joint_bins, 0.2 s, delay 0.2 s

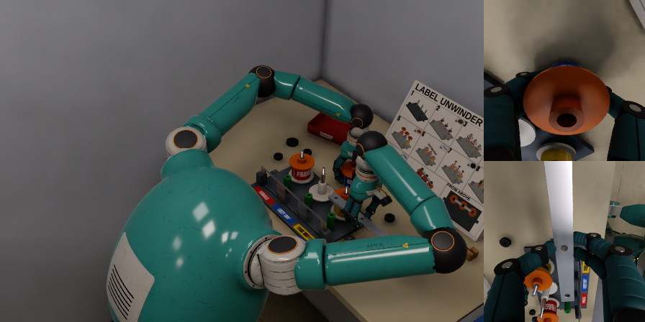R joints 115 67 -60 124 110 -99 -98, 388 -133 1001, 1 0 -100, -100 -5 -1, 17, tips 0 -18 144, 12 16 146, -12 17 146. L joints 121 50 -96 82 -75 76 10, 573 118 869, 0 1 -100, 71 -70 -1, 49, tips 0 36 145, 12 -30 146, -12 -29 146. Torso joints 400. Base. Camera -437 -959 2104, 39 68 -63, 86 -51 -2

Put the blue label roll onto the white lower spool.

127 128 127 128 127 129 128 4 128 128 128 128 128 128 128 128 128 142 132 130 128 138 141 127 67 128 131 130 128 127 129 128 127 129 129 128 128 128
